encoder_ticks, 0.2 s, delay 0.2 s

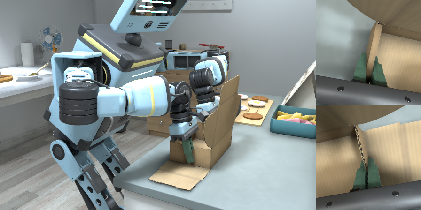R joints 122 57 -94 124 74 -82 71, 478 -245 27, 26 -1 -97, -3 -100 0, 2. L joints 125 10 -95 102 -104 84 -90, 491 -26 39, 29 -1 -96, -5 -100 0, 9. Torso joints 353. Base. Camera 780 -1100 447, -42 87 -27, 90 44 1
3431,2698,979,3464,2893,1116,2852,2,3469,2167,963,3205,864,3007,1019,9,353,0,0,2048

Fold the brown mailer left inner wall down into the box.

3431,2698,980,3462,2893,1116,2850,23,3464,2167,959,3205,858,2999,1016,0,353,0,0,2048
